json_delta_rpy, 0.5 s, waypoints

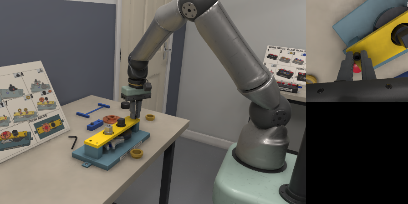R 517 -50 948, 0 0 -100, 51 86 0, 12. Camera 52 833 1360, 38 -86 -33, -90 -43 8

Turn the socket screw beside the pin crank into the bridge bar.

{"arm": {"grip": 0.25}}
